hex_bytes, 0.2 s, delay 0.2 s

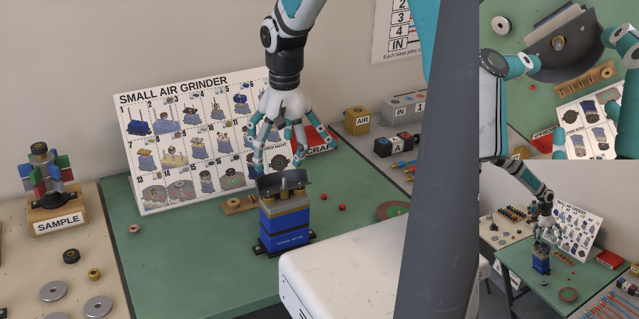R 66 558 928, 0 100 1, -45 -1 89, 104, tips 0 -45 147, 73 -24 147, 40 54 147, -40 54 146, -98 -32 141. Base. Camera 775, -3 53 85, 100 5 0

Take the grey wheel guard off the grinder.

8207EE82D80280682057E800800800800800800800800800800800800800800800800800800
